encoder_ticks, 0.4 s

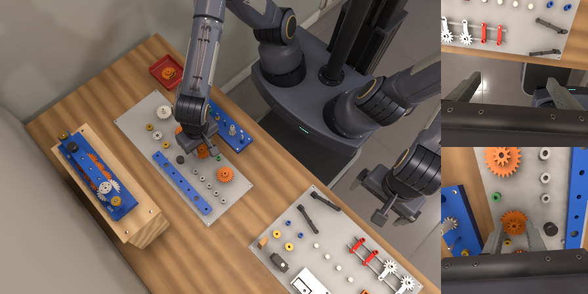R joints -16 37 6 86 -24 67 -52, 498 -89 40, -1 0 -100, 99 -11 -1, 35. L joints 11 -5 1 98 -20 83 -8, 342 355 170, 0 0 -100, 0 -100 0, 110. Torso joints 381. Base. Camera 723 279 990, -26 -32 -91, -71 70 -4
1869,2465,2117,3023,1773,2815,1460,35,2172,1996,2063,3165,1823,2996,1959,110,381,0,0,2048

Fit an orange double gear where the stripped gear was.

1869,2467,2114,3034,1767,2799,1466,34,2172,1996,2063,3165,1823,2996,1959,110,381,0,0,2048
